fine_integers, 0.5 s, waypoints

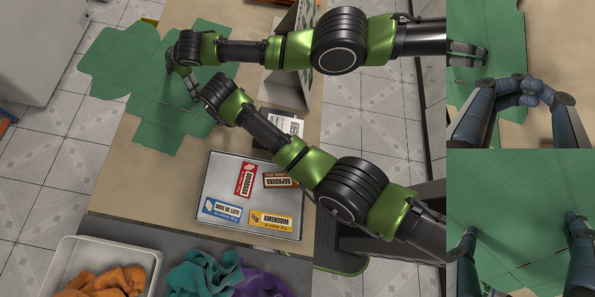R 810 -256 16, 0 1 -100, -86 52 1, 126, tips 0 -75 145, 12 73 147, -12 73 147. L 662 -165 27, 33 -36 -87, -87 25 -43, 0, tips 0 12 146, 12 17 116, -12 17 115. Base. Camera 590 201 727, 3 -34 -94, -97 -24 5
80998,-25626,1627,-15456,27344,157,12610,0,-7549,14526,1152,7316,14721,-1151,7302,14685,66220,-16469,2702,-17167,24318,-7659,0,0,1240,14614,1152,1702,11564,-1152,1714,11516,0,0,0

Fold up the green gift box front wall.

80377,-25577,824,-15553,27328,184,11670,0,-6665,14918,1151,7006,14778,-1152,7327,14767,66906,-16575,3308,-17175,24232,-7884,0,0,-686,13759,1152,1831,11616,-1152,1832,11615,-5,-13,-1
